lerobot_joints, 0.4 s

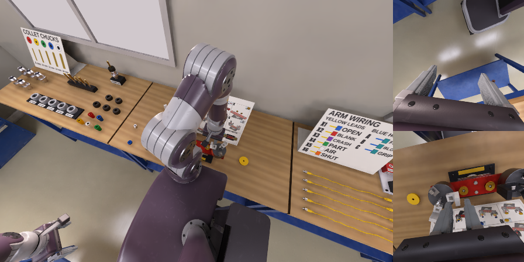R joints 106 -7 55 120 0 11 -16, 3 -393 188, 0 -1 -100, 100 1 0, 26. L joints 1 15 43 98 0 24 56, 397 195 182, 0 0 -100, -84 54 0, 89. Torso joints 859. Base. Head -69 61. Camera -36 -63 868, 17 -46 -87, -93 -36 0
{"right_j1.pos": 105.7, "right_j2.pos": -7.1, "right_j3.pos": 55.2, "right_j4.pos": 120.4, "right_j5.pos": 0.0, "right_j6.pos": 11.2, "right_j7.pos": -16.3, "right_grip.pos": 28, "left_j1.pos": 1.2, "left_j2.pos": 15.2, "left_j3.pos": 43.3, "left_j4.pos": 97.6, "left_j5.pos": -0.1, "left_j6.pos": 23.8, "left_j7.pos": 56.5, "left_grip.pos": 95, "t1.pos": 859.2, "forward.pos": 0.0, "left.pos": 0.0, "turn_left.pos": 0.0, "pan.pos": -69.2, "tilt.pos": 60.6}

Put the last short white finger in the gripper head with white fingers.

{"right_j1.pos": 85.8, "right_j2.pos": -4.9, "right_j3.pos": 49.7, "right_j4.pos": 116.4, "right_j5.pos": 0.9, "right_j6.pos": 18.7, "right_j7.pos": -5.5, "right_grip.pos": 40, "left_j1.pos": 1.2, "left_j2.pos": 15.2, "left_j3.pos": 43.2, "left_j4.pos": 97.6, "left_j5.pos": 0.0, "left_j6.pos": 23.8, "left_j7.pos": 56.4, "left_grip.pos": 95, "t1.pos": 859.2, "forward.pos": -0.2, "left.pos": 0.0, "turn_left.pos": 0.0, "pan.pos": -69.1, "tilt.pos": 60.6}
